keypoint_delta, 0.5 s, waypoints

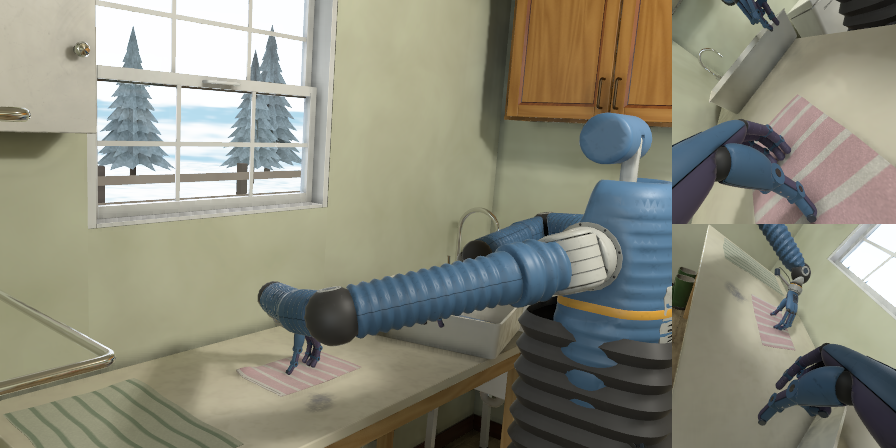R 319 573 1840, -8 100 0, -100 -8 -4, 19, tips 17 17 144, 15 66 142, 7 36 77, -9 31 71. L -63 687 1727, -1 100 0, -68 0 -74, 71, tips 15 2 142, 23 -85 142, 6 -84 142, -11 -82 138. Camera 703, 1 16 99, 100 -5 0

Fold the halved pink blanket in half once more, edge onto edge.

R500500500495500500504500500t498499500i500501500m500500502r500500500 L501502502510499508489501485t500493501i500509500m500509500r500510500
